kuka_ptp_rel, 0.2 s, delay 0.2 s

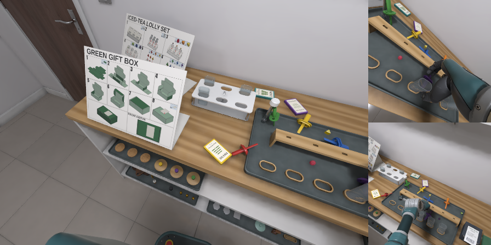R joints 80 108 -90 118 -111 46 -154, 394 -474 990, -1 -5 -100, 99 -14 0, 55, tips 15 12 125, 24 81 126, 6 82 125, -10 40 66, -21 39 59. Torso joints 731. Base. Head 15 52. Camera 123 13 1446, 60 16 -79, 25 -97 0

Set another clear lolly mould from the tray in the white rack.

PTP_REL {A1 -0.15, A2 0.03, A3 -0.02, A4 0.18, A5 -0.24, A6 -0.09, A7 0.28}
GRIP(55.5)
